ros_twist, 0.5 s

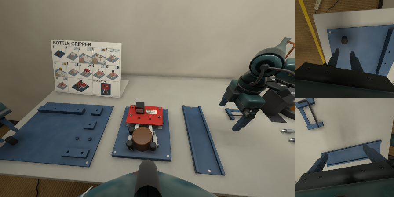R 401 -310 937, 0 0 -100, -100 9 0, 110. L 339 514 900, 1 -1 -100, 93 -36 1, 34. Base. Head 0 42. Camera 113 0 1278, 74 0 -67, 0 -100 0

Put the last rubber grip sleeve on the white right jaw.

right_twist: {linear: {x: 0.000, y: 0.000, z: 0.000}, angular: {x: 0.00, y: 0.00, z: 0.00}}
right_gripper: {position: 0.110}
left_twist: {linear: {x: 0.004, y: 0.046, z: -0.034}, angular: {x: 0.00, y: 0.01, z: 0.05}}
left_gripper: {position: 0.034}
cmd_vel: {linear: {x: 0.000, y: 0.000}, angular: {z: 0.000}}
head: {pan: 0.00, tilt: 0.00}
